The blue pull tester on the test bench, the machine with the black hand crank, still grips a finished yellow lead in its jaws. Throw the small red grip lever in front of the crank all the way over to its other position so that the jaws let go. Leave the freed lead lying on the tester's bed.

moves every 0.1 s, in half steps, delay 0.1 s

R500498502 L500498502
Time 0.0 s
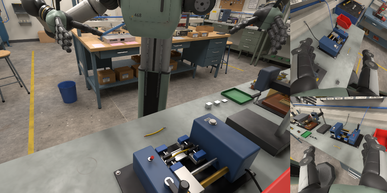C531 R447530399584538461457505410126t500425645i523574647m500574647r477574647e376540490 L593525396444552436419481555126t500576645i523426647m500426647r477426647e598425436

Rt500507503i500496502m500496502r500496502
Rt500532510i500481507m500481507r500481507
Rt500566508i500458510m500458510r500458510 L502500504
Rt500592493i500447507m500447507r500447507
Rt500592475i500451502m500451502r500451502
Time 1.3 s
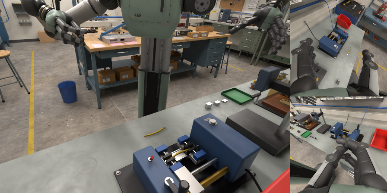C531 R446530399584538462457505410000t500513644i523503623m500524638r477503623e376540490 L594525396444552436419481555126t500576645i523426647m500426647r477426647e598425436

Rt500493500i500504492m500496485r500504492
Rt500495500i500503497m500501496r500503497
Rm500501496
R508504494500502502500t500497500e498494496
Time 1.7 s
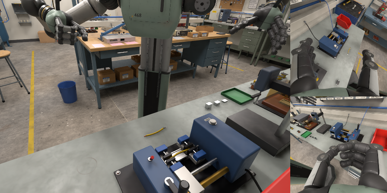C531 R446530399584538461457505410000t500502645i523510608m500511612r477510608e376540490 L594525396444552436419481555126t500576645i523426647m500426647r477426647e598425436

R519514483502506506500t500499500e494486490
R531524467506512510500e499490472
R544532454507516514500
R554538444509516516500
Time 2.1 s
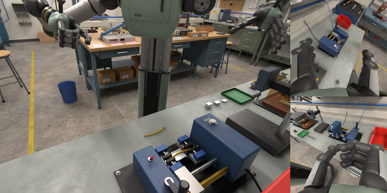C531 R451535393579544458451505413000t500500645i523511608m500511608r477511608e376539484 L593525396444552436419481555126t500576645i523426647m500426647r477426647e598425436

R560542440509514518500e523498417
R562544440509514518500e525490413
R564544440509514518500e537496407
R566544440509512518500e549496404
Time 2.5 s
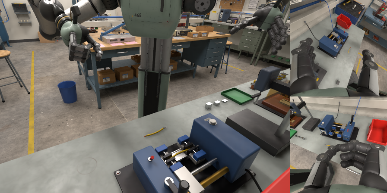C531 R464545380568556454442505419000t500500645i523511608m500511608r477511608e382539465 L594525396444552436419481555126t500576645i523426647m500426647r477426647e598425436

R566544440509512520500e547482406
R566546442507512520500e551480412
R564548442507512520500e565490416
R566548442507512518500e587508419
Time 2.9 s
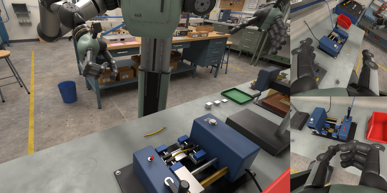C531 R478555366556568453435501424000t500500645i523511608m500511608r477511608e395536446 L594525396444552436419481555126t500576645i523426647m500426647r477426647e598425436

R566548444507514518500e599518427
R564552446507516518500e606520436
R564552446505518518500e606512444
R560552450505518516500e598506453
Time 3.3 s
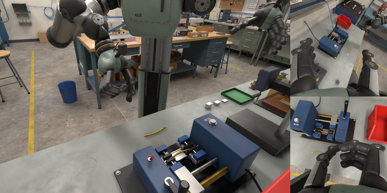C531 R492567353541578452427496431000t500500645i523511608m500511608r477511608e416539432 L594525396444552436419481555126t500576645i523426647m500426647r477426647e598425436

R550546456503520514500e589504465
R537538467504518512500e575504477
R527530477502516510500
R517520485502512506500
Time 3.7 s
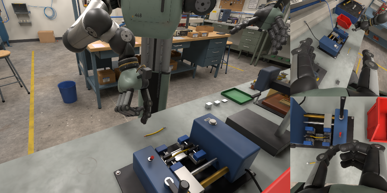C531 R502576344526583451420491441000t500500645i523511608m500511608r477511608e432539426 L594525396444552436419481555126t500576645i523426647m500426647r477426647e598425436

R508512492
R504504498500502500500
hold
hold
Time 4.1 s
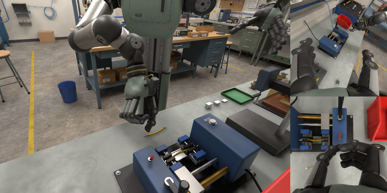C531 R504579341523584451417490444000t500500645i523511608m500511608r477511608e435539425 L594525396444552436419481555126t500576645i523426647m500426647r477426647e598425436

hold
hold
R498498504
R496496506
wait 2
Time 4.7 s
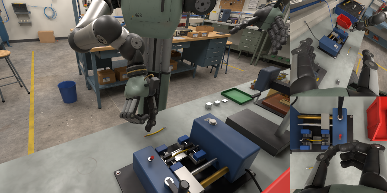C531 R503579342523584451417490445000t500500645i523511608m500511608r477511608e434539425 L594525396444552436419480555126t500576645i523426647m500426647r477426647e598425436

hold
R502504490e514506500
R507512476e528512501
R511520462e538512499
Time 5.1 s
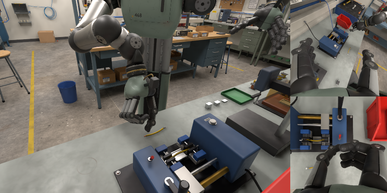C531 R504580340523584451417490445000t500500645i523511608m500511608r477511608e437541425 L594525396444552436419481555126t500576645i523426647m500426647r477426647e598425436

R516526451e544508498
R516532447e546498494
R516534449
R515536459
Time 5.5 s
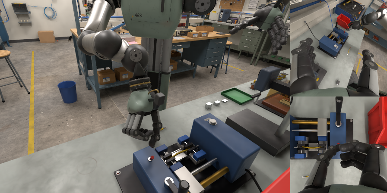C531 R507587329523584452418490444000t500500645i523511608m500511608r477511608e447540424 L594525396444552436419481555126t500576645i523426647m500426647r477426647e598425436

R513536472
R507534484
R502524496
R496518506
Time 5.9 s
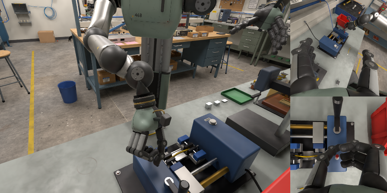C531 R510594323523584451417490444000t500500645i523511608m500511608r477511608e451539423 L594525396444552436419480555126t500576645i523426647m500426647r477426647e598425436

R494510514
R489504518
R487498522
R487496524
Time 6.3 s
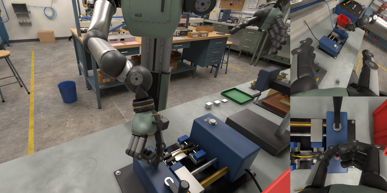C531 R508597325523584451417490445000t500500645i523511608m500511608r477511608e448542425 L594525396444552436419481555126t500576645i523426647m500426647r477426647e598425436

R487496522
R489496518
R492494514
R496496510
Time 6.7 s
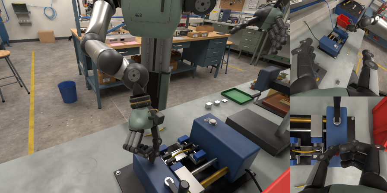C531 R506596329523584451417490445000t500500645i523511608m500511608r477511608e444545427 L594525396444552436419481555126t500576645i523426647m500426647r477426647e598425436

hold
hold
hold
hold
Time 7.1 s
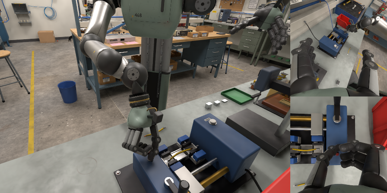C531 R506596329523584451417490445000t500500645i523511608m500511608r477511608e444545427 L594525396444552436419480555126t500576645i523426647m500426647r477426647e598425436

hold
hold
R496478506498500500500
R492454510496500498500
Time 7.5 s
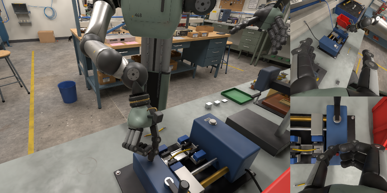C531 R506596330523584451417490445000t500500645i523511608m500511608r477511608e444545427 L594525396444552436419480555126t500576645i523426647m500426647r477426647e598425436

R479434523494500498500e472500503
R467426537494500498500e469516515
R454422546492500496500e475528523
R448428548492500496500
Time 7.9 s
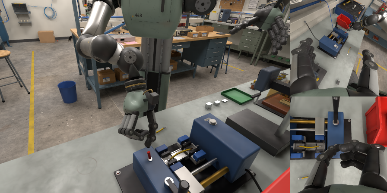C531 R501581335524581447417489445000t500500645i523511608m500511608r477511608e438549431 L594525396444552436419480555126t500576645i523426647m500426647r477426647e598425436

R453438540494500498500
R461452531496500498500e476494503
R475468519e480490497
R486482509e490492496
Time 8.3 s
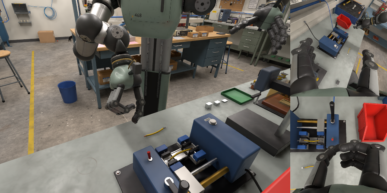C531 R492569342526578443417488446000t500500645i523511608m500511608r477511608e432550433 L594525396444552436419481555126t500576645i523426647m500426647r477426647e598425436

R494490506500500500500e496494496
hold
hold
hold
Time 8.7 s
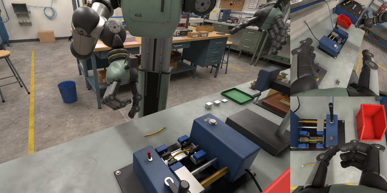C531 R491568343526578443417488446000t500500645i523511608m500511608r477511608e432549432 L594525396444552436419480555126t500576645i523426647m500426647r477426647e598425436

hold
hold
hold
Rt500496501i500501504m500501504r500501504
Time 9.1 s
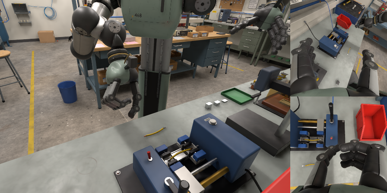C531 R491568343526578443417488446000t500500645i523511608m500511608r477511608e432549432 L594525396444552436419481555126t500576645i523426647m500426647r477426647e598425436

Rt500478506i500509521m500509521r500509521
Rt500451507i500533537m500533537r500533537
Rt500436501i500550533m500550533r500550533
Ri500552517m500552516r500552517
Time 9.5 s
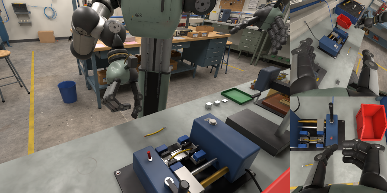C531 R491568343526578443417488446039t500473652i523530638m500530639r477530638e432549432 L594525396444552436419481555126t500576645i523426647m500426647r477426647e598425436

Rt500462492
hold
Ri500505499m500505499r500505499
Rm500502500
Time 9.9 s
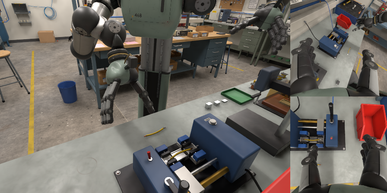C531 R491568343526578443417488446126t500427646i523572647m500572647r477573647e432549432 L594525396444552436419481555126t500576645i523426647m500426647r477426647e598425436

Rt500498499
hold
hold
hold
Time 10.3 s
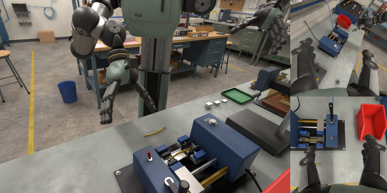C531 R491568343526578443417488446126t500425645i523574647m500574647r477574647e432549432 L594525396444552436419481555126t500576645i523426647m500426647r477426647e598425436

hold
hold
hold
hold
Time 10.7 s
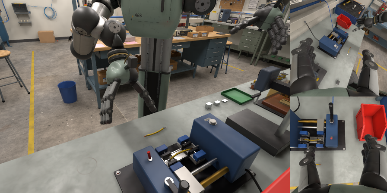C531 R491568343526578443417488446126t500424645i523574647m500574647r477574647e432549432 L594525396444552436419481555126t500576645i523426647m500426647r477426647e598425436

hold
hold
hold
hold
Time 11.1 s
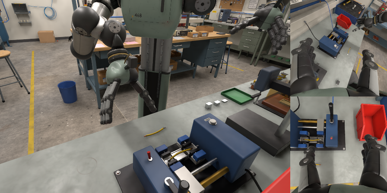C531 R491568343526578443417488446126t500424645i523574647m500574647r477574647e432549432 L594525396444552436419481555126t500576645i523426647m500426647r477426647e598425436

hold
hold
hold
hold
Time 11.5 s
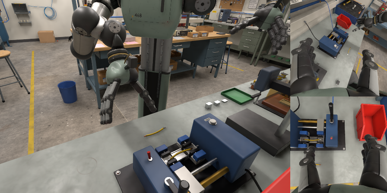C531 R491568343526578443417488446126t500424645i523574647m500574647r477574647e432549432 L594525396444552436419481555126t500576645i523426647m500426647r477426647e598425436

hold
hold
hold
hold
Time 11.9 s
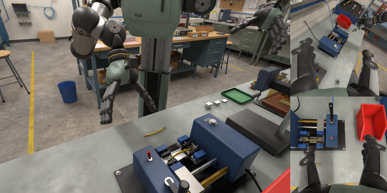C531 R491568343526578443417488446126t500424645i523574647m500574647r477574647e432549432 L594525396444552436419481555126t500576645i523426647m500426647r477426647e598425436

hold
hold
hold
hold
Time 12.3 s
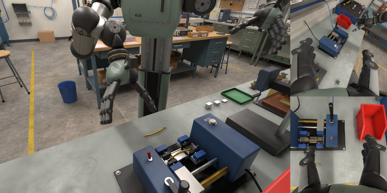C531 R491568343526578443417488446126t500424645i523574647m500574647r477574647e432549432 L594525396444552436419481555126t500576645i523426647m500426647r477426647e598425436

hold
hold
hold
hold
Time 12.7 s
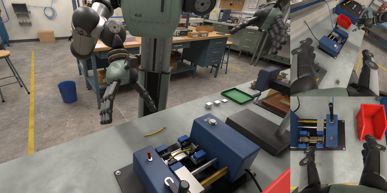C531 R491568343526578443417488446126t500424645i523574647m500574647r477574647e432549432 L594525396444552436419481555126t500576645i523426647m500426647r477426647e598425436

done
